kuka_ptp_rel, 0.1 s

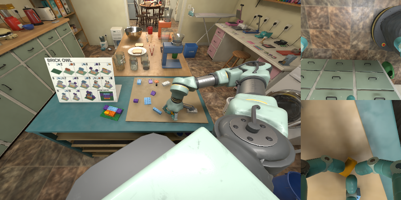R joints 73 75 -95 137 -138 94 121, 302 -334 891, 0 0 -100, -8 100 0, 17, tips 0 -19 132, 12 9 131, -13 8 131. L joints 104 80 -85 117 -128 133 -100, 359 428 1095, 0 0 -100, 0 -100 0, 142, tips 0 82 147, 71 -41 147, -71 -41 147. Torso joints 407. Base. Head -32 50. Camera 89 -40 1438, 54 -34 -77, -53 -85 0

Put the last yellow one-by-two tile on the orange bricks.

R: PTP_REL {A1 0.46, A2 0.18, A3 0.35, A4 0.31, A5 0.39, A6 0.63, A7 -0.29}
R: GRIP(13.4)
R: SET_thumb({thumb_x 0.0, thumb_y 1.1, thumb_z 0.0})
R: SET_index({index_x -1.0, index_y -0.9, index_z 0.1})
